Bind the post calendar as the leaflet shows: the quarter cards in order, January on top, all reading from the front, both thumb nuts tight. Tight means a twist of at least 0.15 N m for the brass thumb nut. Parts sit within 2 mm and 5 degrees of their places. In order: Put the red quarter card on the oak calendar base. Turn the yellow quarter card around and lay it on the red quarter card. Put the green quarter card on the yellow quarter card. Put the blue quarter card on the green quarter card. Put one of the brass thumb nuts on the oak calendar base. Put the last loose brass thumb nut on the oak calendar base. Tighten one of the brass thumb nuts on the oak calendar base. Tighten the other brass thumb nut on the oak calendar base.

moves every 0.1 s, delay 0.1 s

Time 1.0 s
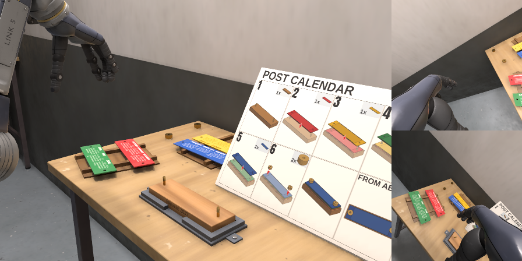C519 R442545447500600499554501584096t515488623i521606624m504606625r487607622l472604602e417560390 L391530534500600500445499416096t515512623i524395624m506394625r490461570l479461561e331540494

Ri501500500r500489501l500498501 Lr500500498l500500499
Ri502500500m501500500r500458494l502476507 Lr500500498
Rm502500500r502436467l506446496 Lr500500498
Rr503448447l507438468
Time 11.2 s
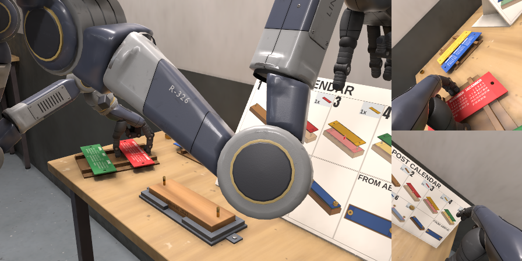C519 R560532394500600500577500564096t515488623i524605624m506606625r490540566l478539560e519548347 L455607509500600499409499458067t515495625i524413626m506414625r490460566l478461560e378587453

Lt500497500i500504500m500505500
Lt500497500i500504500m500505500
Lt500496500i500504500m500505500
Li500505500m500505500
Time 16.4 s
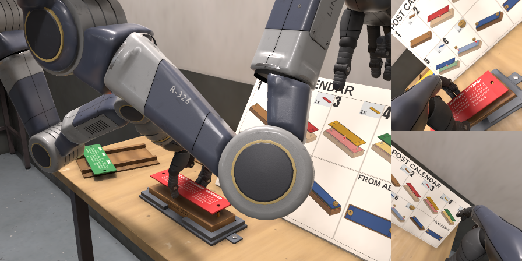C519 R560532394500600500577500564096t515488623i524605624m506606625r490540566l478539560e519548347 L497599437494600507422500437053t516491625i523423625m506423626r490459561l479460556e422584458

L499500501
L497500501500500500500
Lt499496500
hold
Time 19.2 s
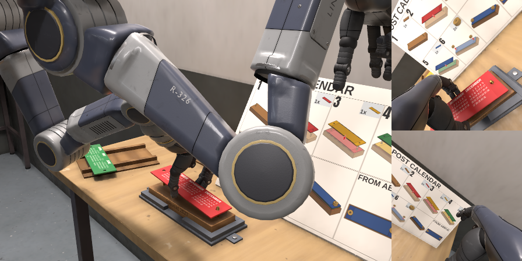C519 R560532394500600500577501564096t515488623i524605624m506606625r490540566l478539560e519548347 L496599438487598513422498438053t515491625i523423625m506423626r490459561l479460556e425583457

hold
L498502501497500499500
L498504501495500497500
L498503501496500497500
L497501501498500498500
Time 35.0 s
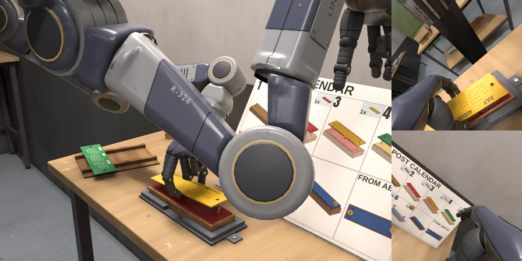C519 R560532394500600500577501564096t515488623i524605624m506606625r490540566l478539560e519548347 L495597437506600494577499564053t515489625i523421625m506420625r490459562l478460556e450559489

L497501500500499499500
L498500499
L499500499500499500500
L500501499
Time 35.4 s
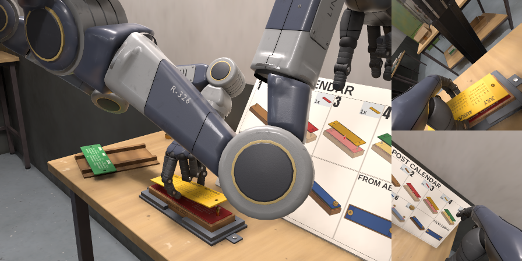C519 R560532394500600500577500564096t515488623i524605624m506606625r490540566l478539560e519548347 L495598437507600494576499565053t515489625i523421625m506420625r490459562l478460556e449560489

L500501500500501500500
hold
hold
L498500500
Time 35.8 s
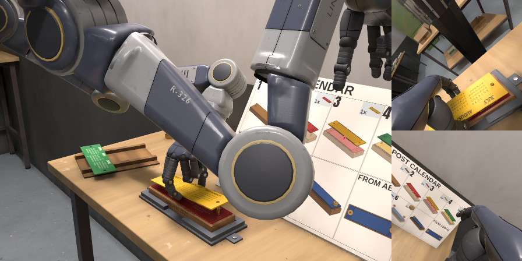C519 R560532394500600500577501564096t515488623i524605624m506606625r490540566l478539560e519548347 L495598437506600494576499564053t515489625i523421625m506420625r490459562l478460556e449559489

hold
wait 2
L499501500501499501500
L499502500502498502500
L499502500502499502500
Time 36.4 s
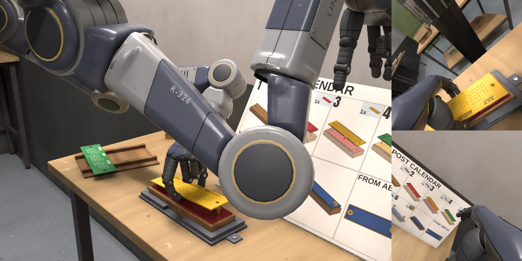C519 R560532394500600500577501564096t515488623i524605624m506606625r490540566l478539560e519548347 L495599437505600495575499566053t515489625i523421625m506420625r490459562l478460556e450559489

L499501500
L499500501501500501500
L499500501501499501500
hold
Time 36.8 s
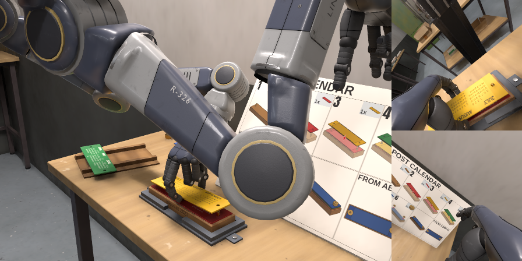C519 R560532394500600500577501564096t515488623i524605624m506606625r490540566l478539560e519548347 L495599437503600497575500566053t515489625i523421625m506420625r490459562l478460556e450558488

L500499500
L499499499
L498499499501501500500
L497500499501502500500
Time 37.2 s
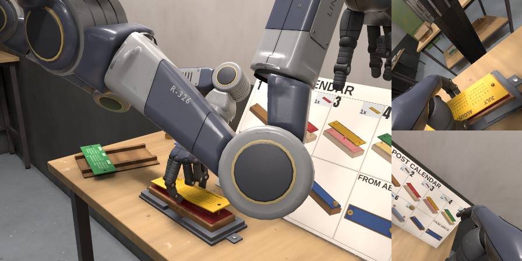C519 R560532394500600500577501564096t515488623i524605624m506606625r490540566l478539560e519548347 L495599437503600497575500566053t515489625i523421625m506420625r490459562l478460556e451558488

hold
hold
L498500500501500501500
L499500500
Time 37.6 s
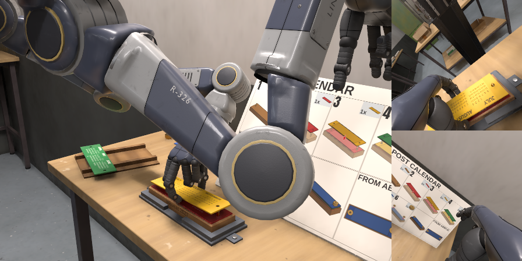C519 R560532394500600500577500564096t515488623i524605624m506606625r490540566l478539560e519548347 L495600437502600498576499565053t515489625i523421625m506420625r490459562l478460556e451558487

L500501500500499500500
L499502500500499500500
L499502501
L499502501
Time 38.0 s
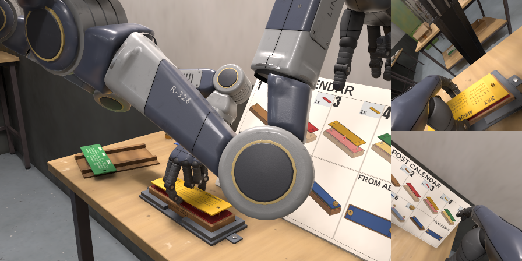C519 R560532394500600500577501564096t515488623i524605624m506606625r490540566l478539560e519548347 L495601437501600499576500565053t515489625i523421625m506420625r490459562l478460556e451558487

L498502500
L498501500
hold
hold
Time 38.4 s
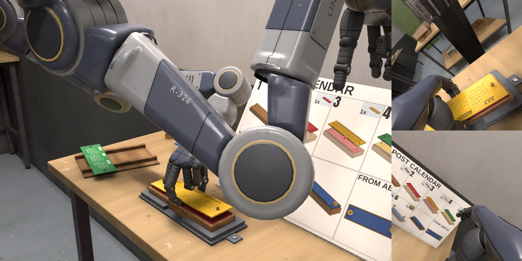C519 R560532394500600500577501564096t515488623i524605624m506606625r490540566l478539560e519548347 L495601437501600499576500565053t515489625i523421625m506420625r490459562l478460556e451558487

hold
Lt500498500i500501500m500501500
Lt501500500i500500501m500501500
Lt500502500i500498500m500498500
Lt500503500i500497500m500497500
Lt500504500i500496499m500495500
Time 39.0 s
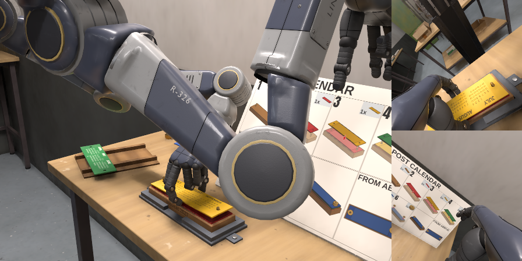C519 R560532394500600500577501564096t515488623i524605624m506606625r490540566l478539560e519548347 L495601437501600499576500565057t515491625i523419626m506419626r490459562l478460556e451558487

Lt500508500i500491500m500491500r500500501l500500501
Lt500506500i500491500m500491500r500500502l500500502
hold
Lr500500502l500500502
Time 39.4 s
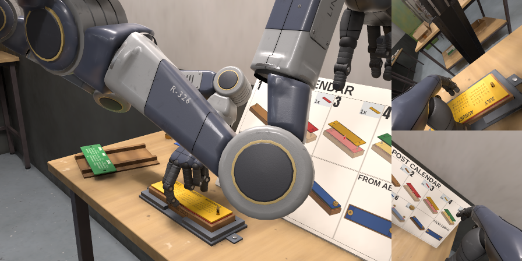C519 R560532394500600500577501564096t515488623i524605624m506606625r490540566l478539560e519548347 L495601437501600499576500565072t515497625i524410626m506410626r490460563l478460557e451558487

Lr500500502
hold
L498499500l501500501
L498493500
L498483500e504492504
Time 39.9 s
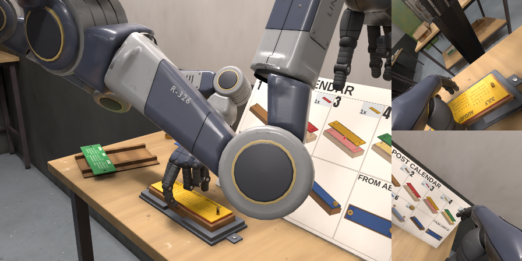C519 R560532394500600500577501564096t515488623i524605624m506606625r490540566l478539560e519548347 L495600437501600499576500565074t515498625i524409626m506409626r490460566l479461559e451558487

L494478504500494500500e499493515
L487481512500484500500e485502527
L478488521500473500500e468512538
L470495527500463500500e450525538
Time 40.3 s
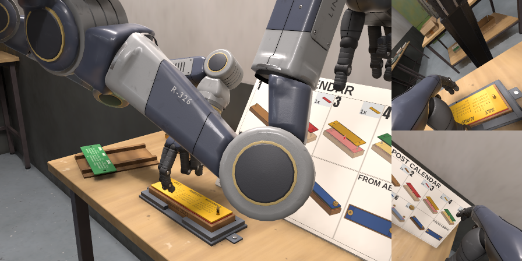C519 R560532394500600500577500564096t515488623i524605624m506606625r490540566l478539560e519548347 L490592442502600500558499581074t515498625i524409626m506409626r490460566l479461559e444559498

L465499531500457501500e434535528
L464499534500455501500
L464500535500454500500
L464501535500454500500
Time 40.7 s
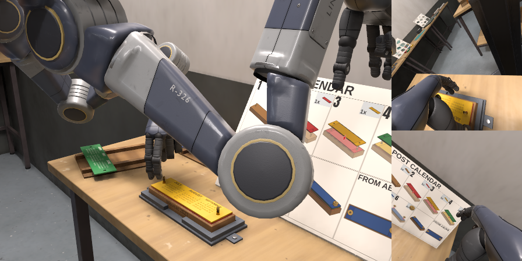C519 R560532394500600500577501564096t515488623i524605624m506606625r490540566l478539560e518548347 L473593458502600500486500599074t515498625i524409626m506409626r490460566l479461559e412575504

L466500534500457501500
L469499531500461501500e452527440
L470499530500463501500e470522425
L470499529501464502500e490514413
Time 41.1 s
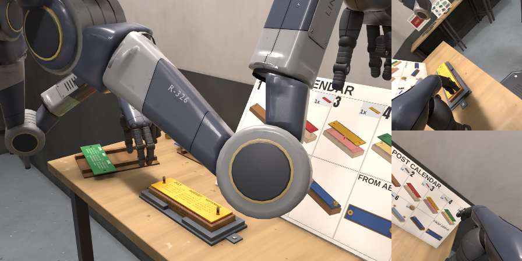C519 R560532394500600500577500564096t515488623i524605624m506606625r490540566l478539560e519548347 L460592471502600500432501573074t515498625i524409626m506409626r490459566l479461559e390588477

L472498529501465502500e509503412
L470499529501463501500e517493421
L466499531500459501500e519486432
L462500532500457502500e521482444
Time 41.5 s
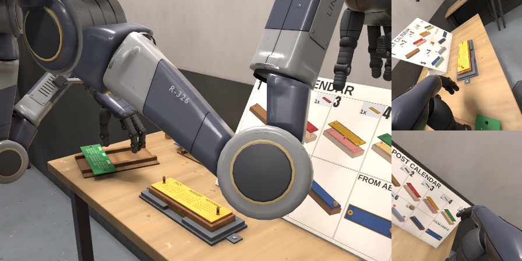C519 R560532394500600500577501564096t515488623i524605624m506606625r490540566l478539560e519548347 L449591482502600500404502529074t515498625i524409626m506409626r490459566l479461559e396586441

L463501533500457502500e522480456
L466503530500460502500e521482467
L472505525501467502500e518484476
L479509519501476501500e514486482
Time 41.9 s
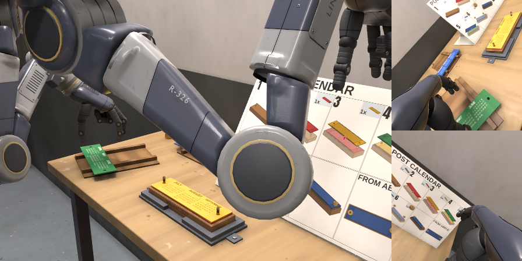C519 R560532394500600499577500564096t515488623i524605624m506606625r490540566l478539560e519548347 L436591495500600500405500470074t515498625i524409626m506409626r490459566l479461559e406578426

L487513511500487501500e509488485
L493514504500495501500e505490488
L497509501
hold
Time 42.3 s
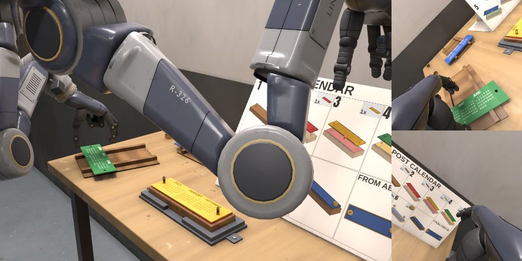C519 R560532394500600500577500564096t515488623i524605624m506606625r490540566l478539560e519548347 L433596498500600500409500458074t515498625i524409626m506409626r490459566l479461559e409574421

hold
L500508500
L500517500
L500520499
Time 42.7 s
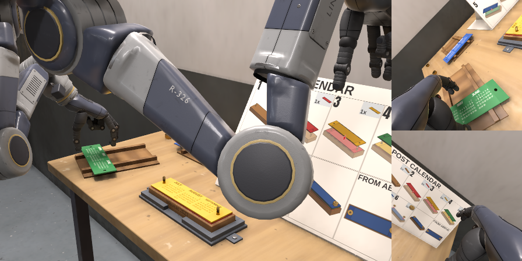C519 R560532394500600500577501564096t515488623i524605624m506606625r490540566l478539560e519548347 L433600498500600500409499458074t515498625i524409626m506409626r490459566l479461559e409573419

L499520499
L498517499e504492492
L498512499e504494494
L499507500
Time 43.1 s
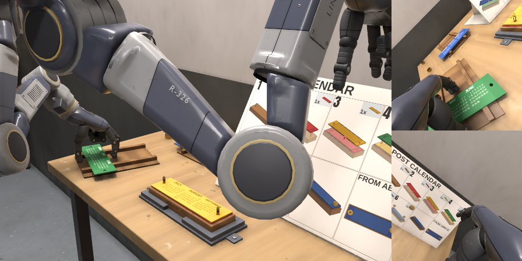C519 R560532394500600500577500564096t515488623i524605624m506606625r490540566l478539560e519548347 L433607498500600500409499458074t515498625i524409626m506409626r490459566l479461559e410570416

L499502500
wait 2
L498499500t500497500i500503500m500504500
L499498500t500496500i500504500m500505500
L499498500i500504500
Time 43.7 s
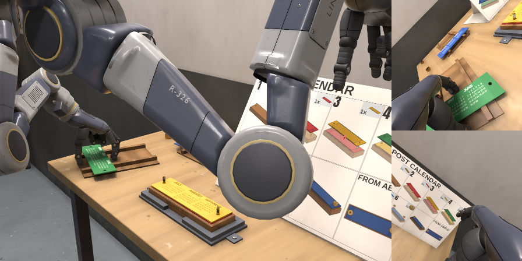C519 R560532394500600500577501564096t515488623i524605624m506606625r490540566l478539560e519548347 L433607497500600500409499458069t515496625i523411626m506412626r490459566l479461559e410570416

Lt500497500i500504500m500505500
Lt500497500i500504500m500505500
Lt500497500i500504500m500505500
Lt499496500i500504500m500505500
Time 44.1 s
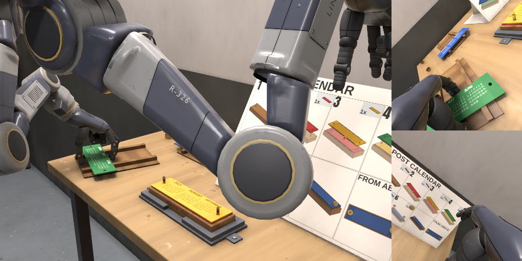C519 R560532394500600500577500564096t515488623i524605624m506606625r490540566l478539560e519548347 L433607497499600500409499458062t516493625i523415626m506417626r490459566l479461559e410570416

Li500504500m500505500
Lt500496500i500505500m500505500
Lt500496500i500505500m500506500
Lt500501500i500505500m500500499
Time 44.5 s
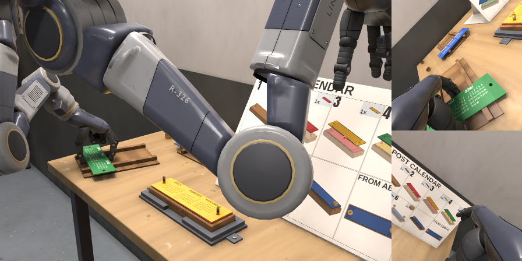C519 R560532394500600500577500564096t515488623i524605624m506606625r490540566l478539560e519548347 L433607497499600500409499458054t515490625i523420626m506421626r490459566l479461559e410570416

Lt500500499i500501500m500501500
Lt500496500m500502499r500500499l500500499
Lr500500498l500500498
L499498501t500494500i500501499m500503499r500500497l500500497
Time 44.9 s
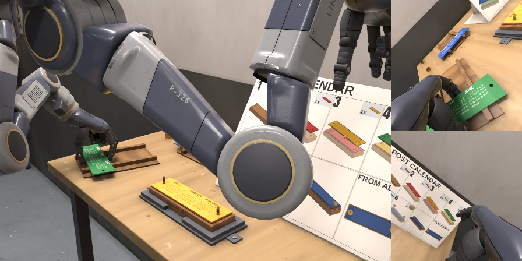C519 R560532394500600500577500564096t515488623i524605624m506606625r490540566l478539560e519548347 L433607497499600500409499458054t515491624i524422626m506422625r490459565l479461559e410570416

L499496501t500495500i500502500
L499490501r500500498
L499482500t500496500
L499474500
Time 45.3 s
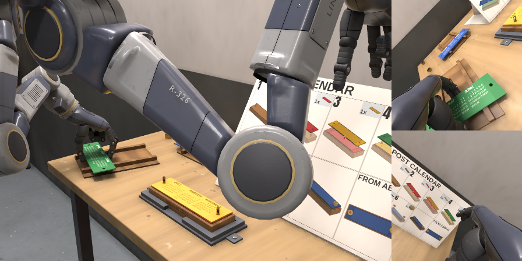C519 R560532394500600500577501564096t515488623i524605624m506606625r490540566l478539560e519548347 L433604498499600500409499458053t515490625i524422626m506422625r490460562l479460556e409571417

L498470499e498511514
L498475500e499511514
L498484501e498510512
L498492501e498507507
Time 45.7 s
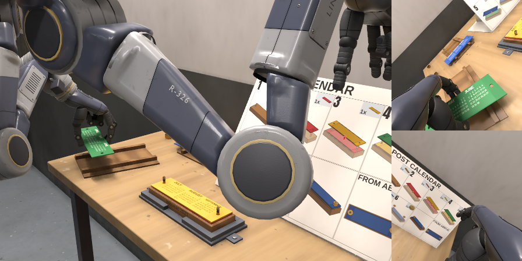C519 R560532394500600500577500564096t515488623i524605624m506606625r490540566l478539560e519548347 L433592498499600500409499458053t515490625i524422626m506422625r490460562l479461556e408576423

Le499503502
hold
hold
hold
L499500500e491503500
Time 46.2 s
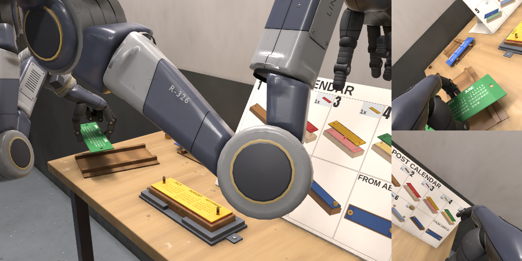C519 R560532394500600500577500564096t515488623i524605624m506606625r490540566l478539560e519548347 L433592498500600500409499458053t515490625i524422626m506422625r490460562l479461556e408576423

Le485504501
L499500500e486504501
L507500499e493501499
L518500499501499500500e499499497
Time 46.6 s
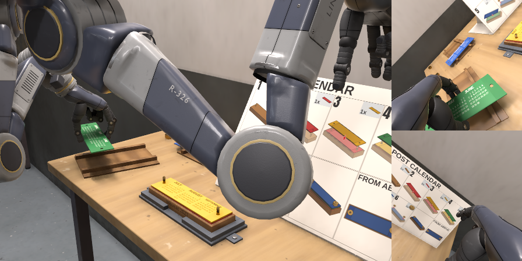C519 R560532394500600500577500564096t515488623i524605624m506606625r490540566l478539560e519548347 L436592497499600500409499458053t515490625i524422626m506422625r490460562l479461556e403577424

L531500498501498500500e497501500
L542500497500497500500e491506508
L548500493500497500500e490509514
L550500488501497500500e494510516
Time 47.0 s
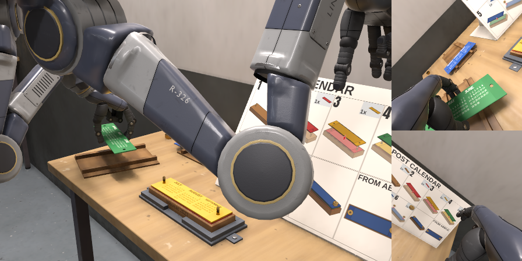C519 R560532394500600500577500564096t515488623i524605624m506606625r490540566l478539560e519548347 L452592496499600500411499455053t515490625i524422626m506422625r490460562l479461556e400579427

L550500482501496500500e500508513
L549500478501496499500e507502506
L547500473501496499500
L543501469501496500500
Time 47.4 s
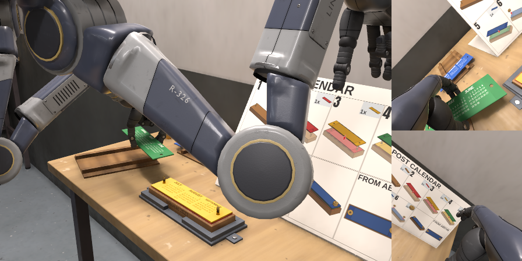C519 R560532394500600499577500564096t515488623i524605624m506606625r490540566l478539560e519548347 L476593485497600501414499449053t515490625i524422626m506422625r490460562l479461556e403581430

L537500462501496500500
L531499456501496499500
L523499452500496499500e498488481
L518499451500496500500e496496493
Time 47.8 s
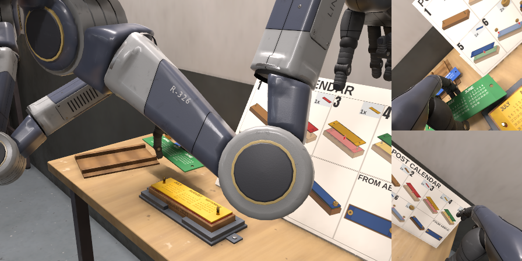C519 R560532394500600500577501564096t515488623i524605624m506606625r490540566l478539560e519548347 L488593468497600502417499444053t515490625i524422626m506422625r490460562l479461556e405575421

L514500450501496500500e496503504
L511502448501496500500e498503504
L511502451500496500500e504498499
L512500456499497500500e508492492
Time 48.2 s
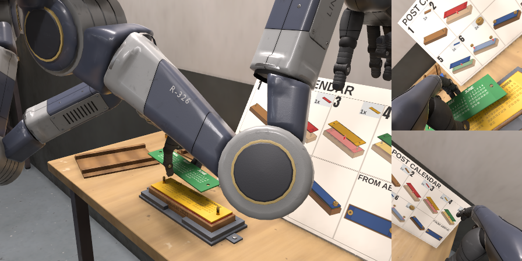C519 R560532394500600499577501564096t515488623i524605624m506606625r490540566l478539560e519548347 L495593446496600503421499439053t515490625i524422626m506422625r490460562l479461556e405576422

L508502469499498500500e507493492
L503504482500498500500e505499499
L500503493500499500500e503501502
L499501499e502500501
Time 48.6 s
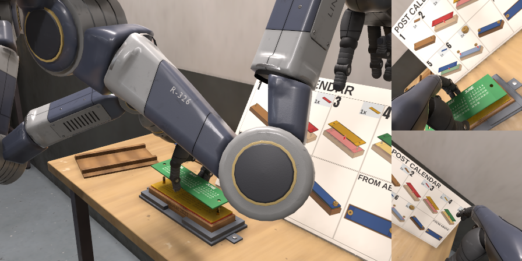C519 R560532394500600500577501564096t515488623i524605624m506606625r490540566l478539560e519548347 L498595437496600503423499437053t515490625i524422626m506422625r490460562l479461556e406574420

L499500500e501499500
Le501499500
hold
hold
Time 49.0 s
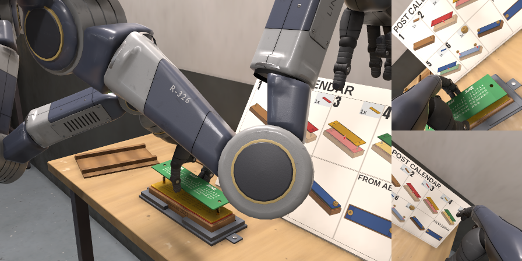C519 R560532394500600500577500564096t515488623i524605624m506606625r490540566l478539560e519548347 L498595436496600503423499437053t515490625i524422626m506422625r490460562l479461556e406574420

L496502500500501501500
L494504500
L495503500
L497501501
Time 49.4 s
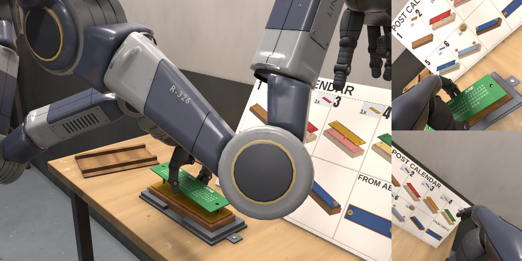C519 R560532394500600500577501564096t515488623i524605624m506606625r490540566l478539560e519548347 L496596436495600503422498437053t515490625i524422626m506422625r490460562l479461556e405575421

L498501501
L499501500500499500500
L499501499
hold
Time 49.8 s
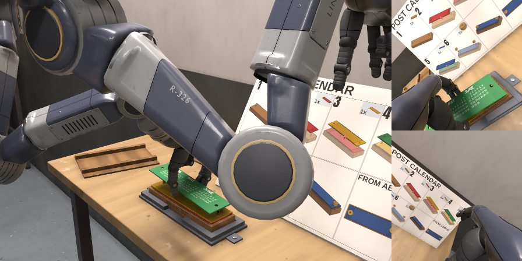C519 R560532394500600500577501564096t515488623i524605624m506606625r490540566l478539560e519548347 L496597436495600503423498437053t515490625i524422626m506422625r490460562l479461556e405575421

L498500501
L497501501
L497501500500501500500
hold
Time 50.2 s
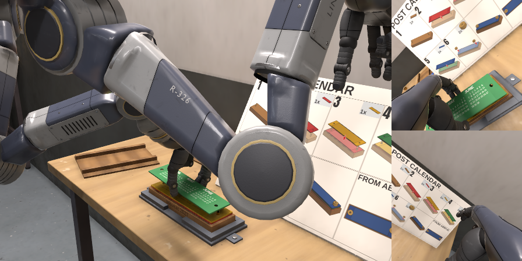C519 R560532394500600500577501564096t515488623i524605624m506606625r490540566l478539560e519548347 L496597436495600503422498437053t515490625i524422626m506422625r490460562l479461556e405576422

L499499499
L500500499
L500500500
L500500501500499500500
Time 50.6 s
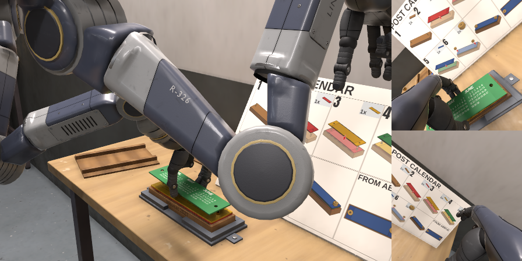C519 R560532394500600500577500564096t515488623i524605624m506606625r490540566l478539560e519548347 L496597436495600503422498437053t515490625i524422626m506422625r490460562l479461556e405575421

hold
L498500500500500500500
hold
hold
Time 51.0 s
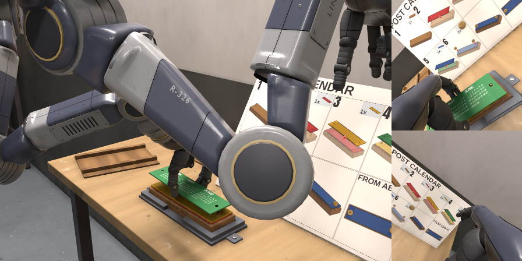C519 R560532394500600500577500564096t515488623i524605624m506606625r490540566l478539560e519548347 L496598436494600503422498437053t515490625i524422626m506422625r490460562l479461556e405575421

hold
L499496500502501501500
L501494501503502503500
L501497501502501502500
L500500501
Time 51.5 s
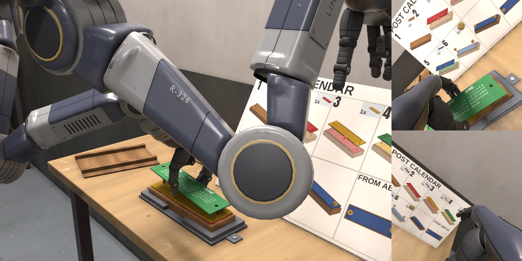C519 R560532394500600500577500564096t515488623i524605624m506606625r490540566l478539560e519548347 L497596437492599506422497438053t515490625i524422626m506422625r490460562l479461556e407574420

L499502501500499500500
L498502501
L498502501500499500500
hold
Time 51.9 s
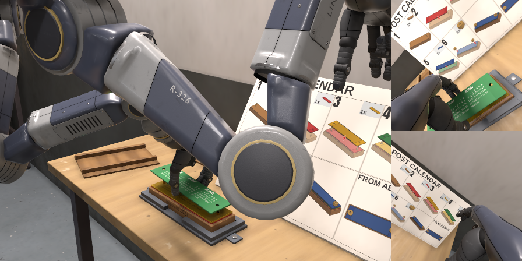C519 R560532394500600500577500564096t515488623i524605624m506606625r490540566l478539560e519548347 L497597437492599506422497437053t515490625i524422626m506422625r490460562l479461556e407574420

L498500501
hold
L497500500500501499500
L497501499
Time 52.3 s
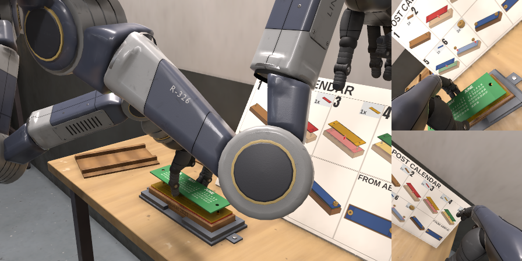C519 R560532394500600500577501564096t515488623i524605624m506606625r490540566l478539560e519548347 L496598437492600506422498438053t515490625i524422626m506422625r490460562l479461556e406575421

L499501498
L501500498
L501500499
L500500501500499500500
